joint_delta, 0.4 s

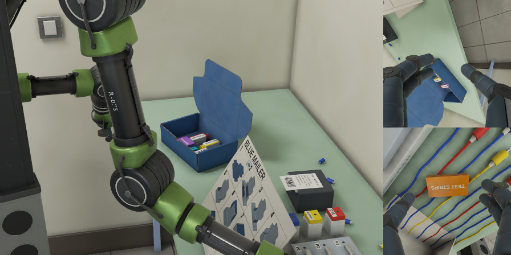R joints 51 3 70 42 -74 81, 377 -472 54, 1 -2 -100, -81 -58 0, 98, tips 0 -58 146, 12 57 148, -12 56 147. L joints -5 -42 128 -18 -86 -30, 269 229 198, 53 -12 -84, -61 63 -48, 40, tips 0 29 145, 12 -28 146, -12 -27 146. Torso joints 845. Base. Camera -203 -1137 1043, 39 79 -48, 90 -44 0

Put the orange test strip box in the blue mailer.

R501532399518554472490t500506499i500494499m500493500 L500500500500500500501t500500500i500501500m500500500 B500500500
